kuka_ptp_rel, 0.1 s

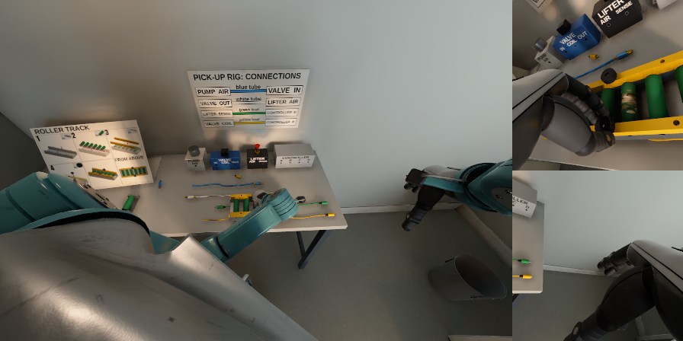R joints 70 31 -57 122 43 -107 68, 459 -115 347, 0 0 -100, 100 0 0, 96, tips 15 -12 123, 21 106 124, 4 106 125. L joints 9 2 -23 102 -34 -105 83, 398 224 71, 0 0 -100, -34 -94 0, 20, tips 14 -29 124, 24 -63 125, 6 -64 125. Torso joints 413. Base. Head 35 47. Camera 102 46 669, 56 39 -73, 57 -82 0

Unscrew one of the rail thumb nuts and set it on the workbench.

L: PTP_REL {A1 -0.19, A2 0.26, A3 -0.02, A4 0.52, A5 0.19, A6 0.09, A7 -0.46}
L: GRIP(6.7)
L: SET_thumb({thumb_x -2.0, thumb_y 9.0, thumb_z 2.0})
L: SET_index({index_x 1.9, index_y -4.1, index_z 1.0})
L: SET_middle({middle_x 0.0, middle_y -4.0, middle_z 1.0})
